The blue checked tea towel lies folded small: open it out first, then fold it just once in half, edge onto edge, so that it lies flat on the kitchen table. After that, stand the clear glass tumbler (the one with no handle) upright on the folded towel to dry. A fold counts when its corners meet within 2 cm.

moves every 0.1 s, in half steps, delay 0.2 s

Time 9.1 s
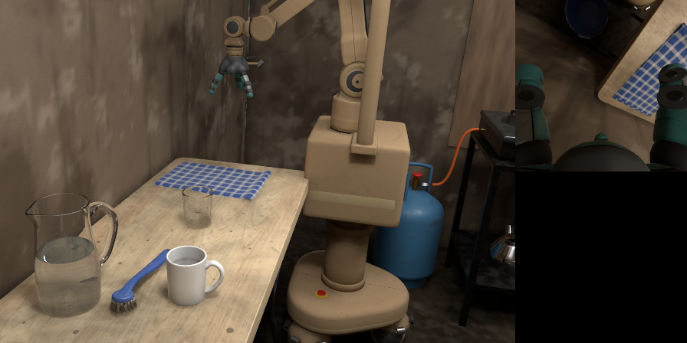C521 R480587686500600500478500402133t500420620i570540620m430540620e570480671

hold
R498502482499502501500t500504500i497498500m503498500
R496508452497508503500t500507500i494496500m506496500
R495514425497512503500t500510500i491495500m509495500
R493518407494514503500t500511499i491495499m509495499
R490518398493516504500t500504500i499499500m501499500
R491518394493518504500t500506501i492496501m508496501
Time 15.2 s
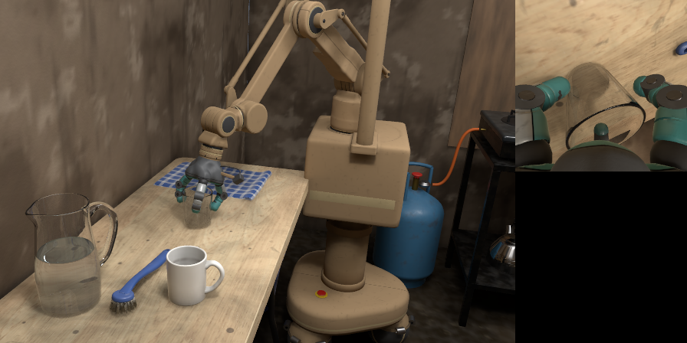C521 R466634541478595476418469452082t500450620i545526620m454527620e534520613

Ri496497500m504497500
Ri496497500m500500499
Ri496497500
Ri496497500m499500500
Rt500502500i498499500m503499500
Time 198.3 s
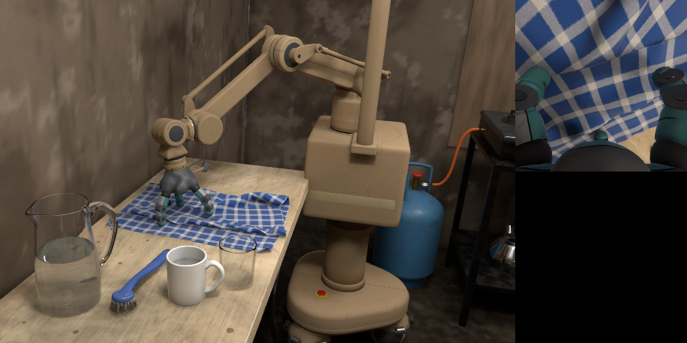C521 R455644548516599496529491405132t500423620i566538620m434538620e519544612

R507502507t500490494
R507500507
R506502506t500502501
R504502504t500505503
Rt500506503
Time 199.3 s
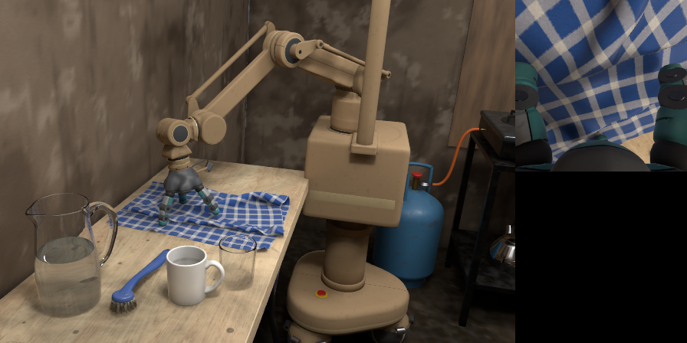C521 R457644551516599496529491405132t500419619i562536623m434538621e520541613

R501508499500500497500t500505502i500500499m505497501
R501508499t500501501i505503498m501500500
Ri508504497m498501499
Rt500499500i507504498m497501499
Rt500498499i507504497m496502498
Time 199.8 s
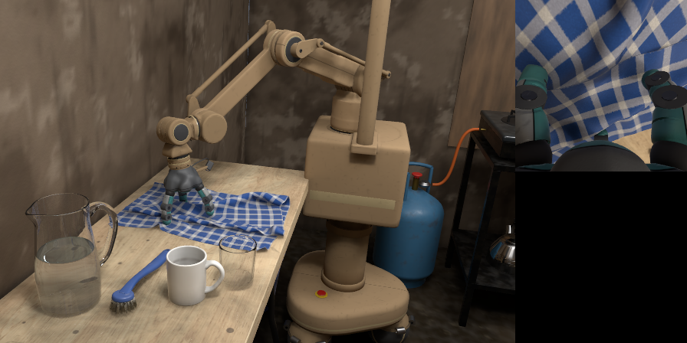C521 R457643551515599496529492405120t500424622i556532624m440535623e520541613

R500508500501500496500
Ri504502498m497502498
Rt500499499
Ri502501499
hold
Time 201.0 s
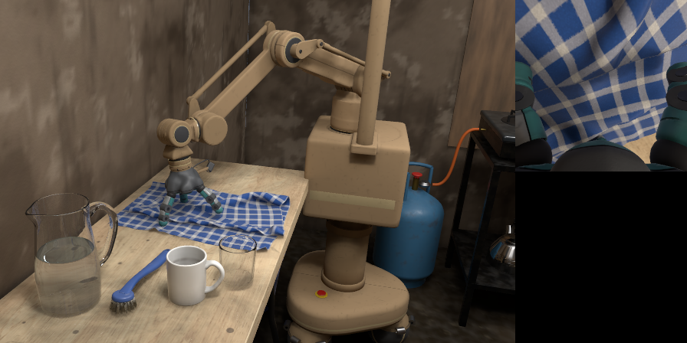C521 R458645551516599497529492405133t500404609i581547611m419547610e520541613

R507504507501500499500t500498498m497502496
R507506507
R507506507m500500501
R509508506
R506508506m498501498
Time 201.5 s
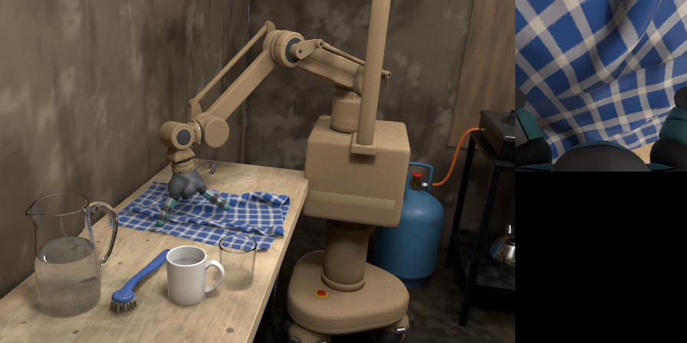C521 R460647553517599497529493404133t500398603i588551603m413550605e520541613

R503506503
Rm499500499
hold
hold
R500482500t500503503i498499501m503498503
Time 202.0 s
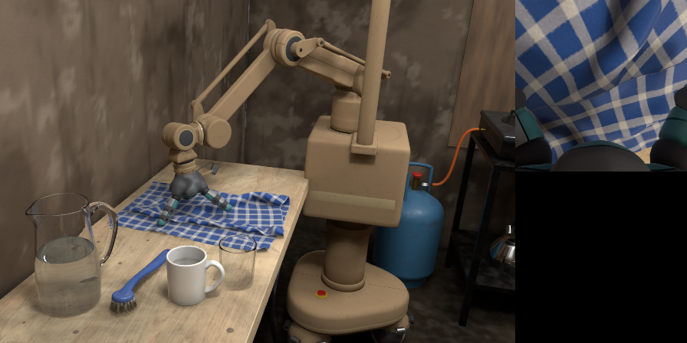C521 R460647554517599497529493405133t500397603i588551603m410552601e520540613

R497464500t500506506i496497505m506497507
R494452503t500509508i493496507m508496508
R489450506500498500500t500511509i491495508m507496507
R480452512500494508500t500511509i490494509
R471454519500488514500t500512508i490494508m506497505
R466454523502484518500t500511507i490494508m507496506
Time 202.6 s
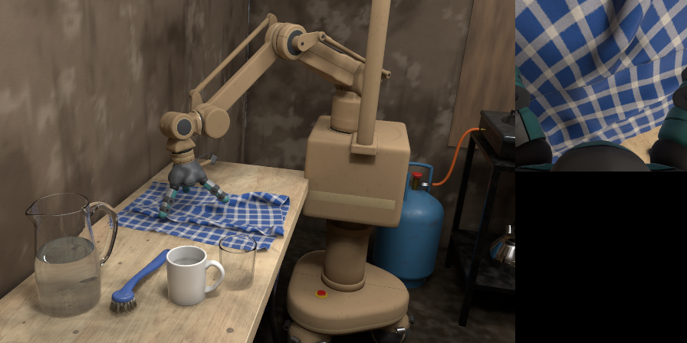C521 R459638554516599498530493405133t500407612i581547611m418547610e522534615

R465456525502484518500t500505503i496498503m509495507
R469464520502488516500t500504502i496498503m505497504
R476474516502492510500i497498502m506496504
R487486510500496506500
R496494504
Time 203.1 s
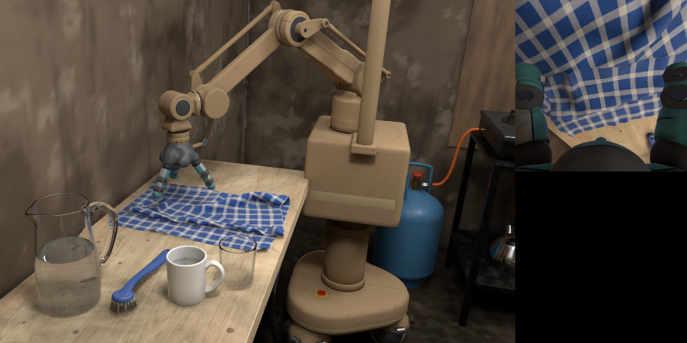C521 R451628560503600500541499409133t500418619i573542618m426543617e523527619

hold
hold
hold
hold
hold
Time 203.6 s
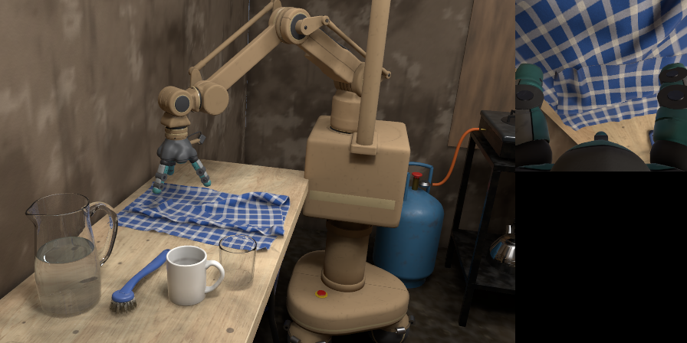C521 R449626561501600500543500410133t500420620i570540619m433539621e524525619

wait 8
R483502512500496500500t500504500i496498500m500500498
R462502525500490500500t500507500i493496500m503498498
R448504533500486500500t500510500i491495500m507496498
R448504533500486500500t500511499i491495499m507496498
R458504529500488500500t500511500i491495500m507496499
R468502522501492501500t500511500i491495500m508495500
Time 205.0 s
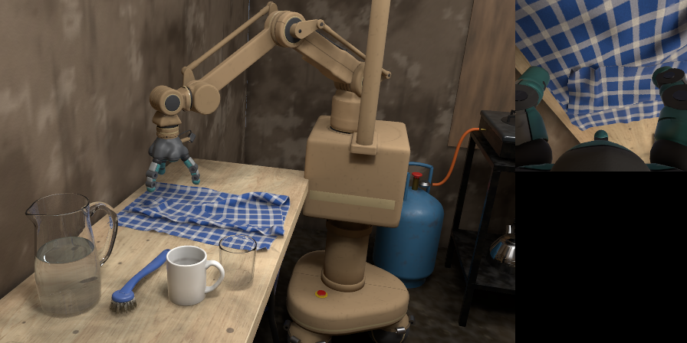C521 R441627566501600500549500413122t500428620i562536620m438536620e520528621

R483500512t500511500i490494500m509495500
Rt500512500i490494500m510494500
Rt500512500i490494500m510494500
Rt500512500i490494500m510494500
Rt500511500i490494500m510494500
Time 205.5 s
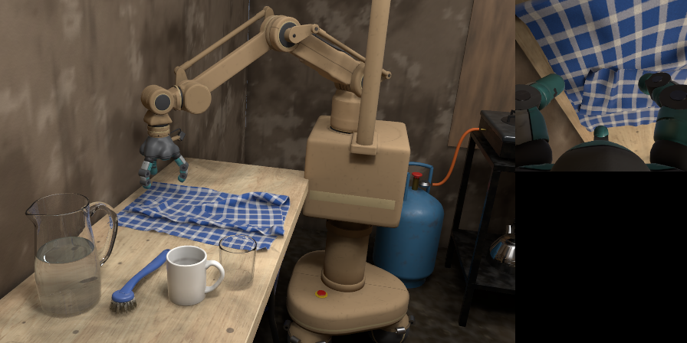C521 R436627569501600501553500415089t500447620i548527620m452528620e517531623

Rt500505500i496497500m509495500
Rt500504500i495497500m505497500
R500500500i498499499m502499499
R500506500500508500500t500507498i492496498m506497498
R500514500500518500500t500501500i498499500m502499500
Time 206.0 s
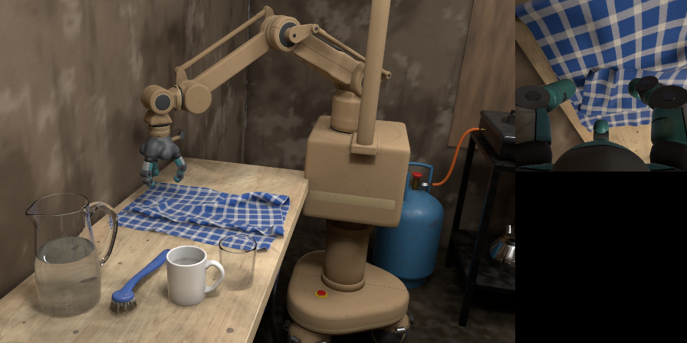C521 R436627569501600501553500415069t500456620i539523620m461522620e517531623

R499520499500526500500
R497524500500530500500
R497524500500530500500
R497524500500528500500
R499528499500524500500
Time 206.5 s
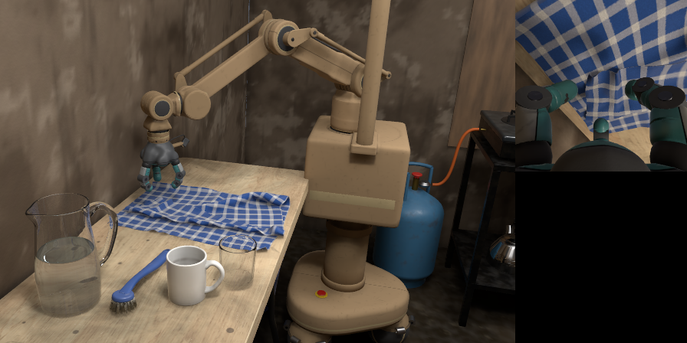C521 R435632569501600501536500407064t500458620i537521620m463521620e516534622

R499534499500520500500
R500538500
R500540500499504501500
R501528501
hold
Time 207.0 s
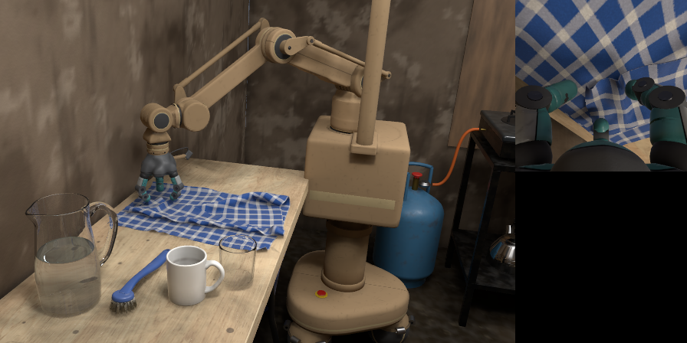C521 R435642569501600500520500402064t500458620i537521620m463521620e514541621

hold
R500498500
hold
R500500500
R500502500
R500504500
R501506501
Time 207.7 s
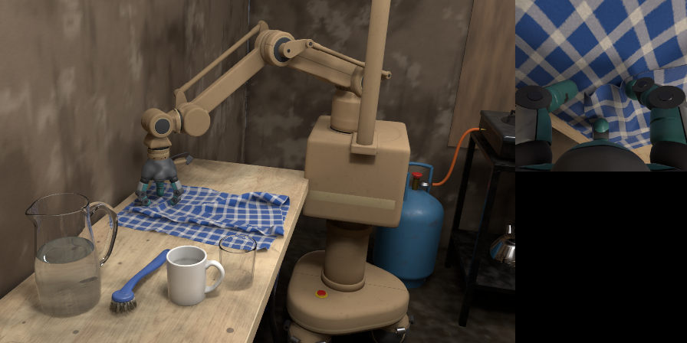C521 R435644569500600500519500402064t500458620i537521620m463521620e514542621

R501506501
R500504500
R500500500
hold
hold
hold
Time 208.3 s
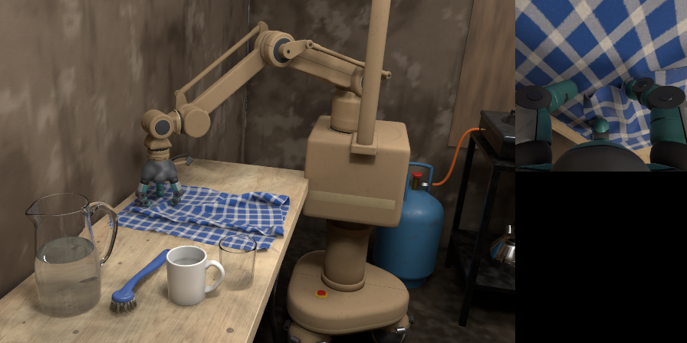C521 R435644569500600500519500402064t500458620i537521620m463521620e513542621

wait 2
R501500499t500503500i498499500m503498500
Rt500507500i494497500m506497500
R500500497t500510500i492495500m508495500
R501500496t500511500i490494500m510494500
R501500496t500512500i489494500m511494500
Rt500509500i489493500m511493500
R500500497i494497499m506497499
R501500496t500504499i494497499m506497499
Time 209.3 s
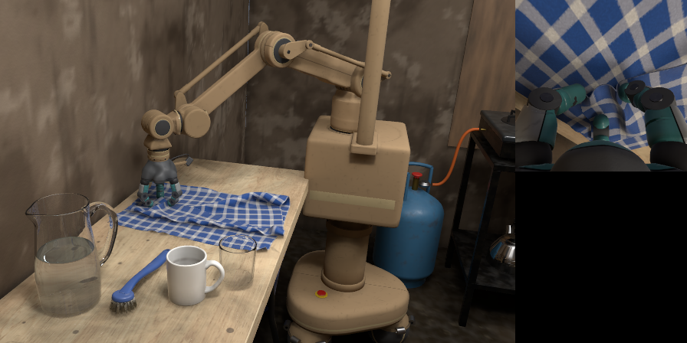C521 R435644568500600500519500402043t500470620i528516620m472516620e514543620

Rt500508496i490494494m510494494
R501500496t500513492i484491488m516491488
Rt500513492i483490487m517490487
R501500496t500507496i490494493m509495493
Rt500501500i498499499m502499499
